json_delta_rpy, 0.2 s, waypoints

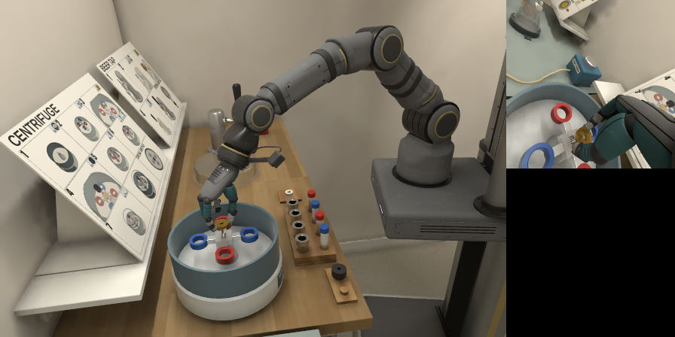R 521 363 150, 0 0 -100, 71 71 0, 14, tips 13 19 104, 13 55 106, 6 37 57. Base. Camera 339 905 563, 17 -87 -47, -99 -15 -9

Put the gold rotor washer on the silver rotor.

{"arm": {"position": {"x": 0.7, "y": 1.1, "z": -4.1}, "rotation": {"roll": 0.0, "pitch": -0.1, "yaw": 0.0}, "grip": 0.01, "thumb": {"thumb_x": 0.3, "thumb_y": 5.3, "thumb_z": -0.8}, "index": {"index_x": 0.7, "index_y": -5.4, "index_z": -1.4}, "middle": {"middle_x": -0.1, "middle_y": 0.0, "middle_z": -0.2}}, "base": {"forward": 0.0, "left": 0.1, "turn_left": 0.0}}
